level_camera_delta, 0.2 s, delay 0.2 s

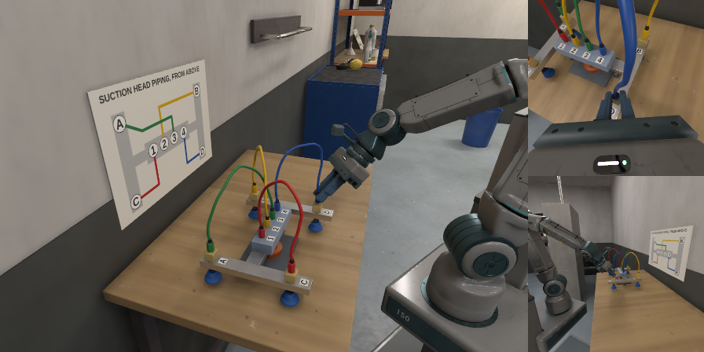R 141 417 696, -65 76 -10, -15 0 99, 14. Base. Camera 525, 0 46 89, 100 0 0

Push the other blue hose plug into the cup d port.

R499516500500500499487 B500500500
